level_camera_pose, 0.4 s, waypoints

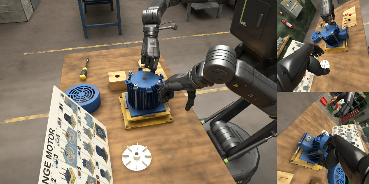R 50 510 774, -13 99 -1, 8 0 -100, 10, tips 17 29 106, 17 65 108, 6 43 74, -10 40 66, -21 39 59. L 123 460 502, 0 100 0, 73 0 -69, 59, tips 15 -10 125, 21 -84 126, 4 -84 125, -13 -85 122, -28 -87 109. Base. Camera 702, -1 64 77, 100 1 0
R513628443487599499508500400010t500500500i500500500m500500500r500500500l500500500 L531615376500600500573500431059t500500500i500500500m500500500r500500500l500500500 B500500500

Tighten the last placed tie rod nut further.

Rt501500501r500500499 L531615375500600501573500431060
